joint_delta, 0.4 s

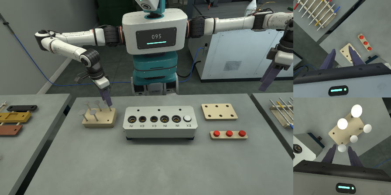R joints 123 76 -121 135 -84 86 -68, 315 -298 128, 0 0 -100, -82 -57 0, 49. L joints 111 75 -94 96 -83 106 -107, 417 445 228, 0 0 -100, 78 -63 0, 55. Torso joints 341. Base. Camera 858 -93 664, -71 1 -71, 9 99 -7

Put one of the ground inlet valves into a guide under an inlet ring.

R500500500500500500500451 B500500500
